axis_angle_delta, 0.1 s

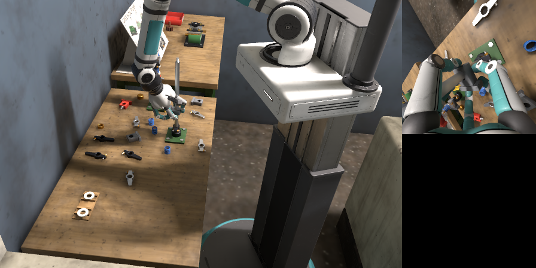R 307 -334 120, -47 -21 -86, 84 -39 -37, 48, tips 0 -37 147, 22 -8 146, 16 22 145, -19 25 145, -22 -7 147. Base. Camera 596 873 937, -26 -76 -60, -96 28 6

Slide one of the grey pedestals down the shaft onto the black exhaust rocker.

position: 0.0 0.0 -2.9; rotation: 0.18 -0.92 0.36 0.3; gripper: 3.3; thumb: 0.0 0.7 -0.2; index: -0.5 0.0 -0.2; middle: 0.0 0.0 0.0; ring: 0.1 -0.3 -0.1; little: 0.7 0.2 -0.2
